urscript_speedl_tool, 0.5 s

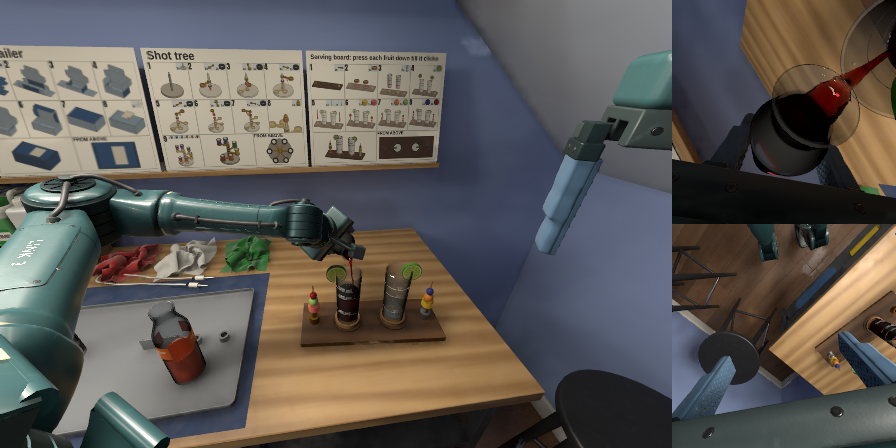R 225 103 143, 0 100 0, -90 0 44, 110. L 11 324 515, 31 60 74, -65 70 -30, 58. Base. Head 26 29. Camera 509, 0 48 88, 100 0 0

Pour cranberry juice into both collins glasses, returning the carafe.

speedl(in_tool([0.000, 0.000, 0.000, 0.00, 0.00, 0.00]), a=5) # right
rq_move(0) # right
speedl(in_tool([0.004, 0.008, 0.007, -0.07, 0.09, -0.07]), a=5) # left
rq_move(149) # left
set_base([0.000, 0.000, 0.000])
set_head([0.00, 0.00])
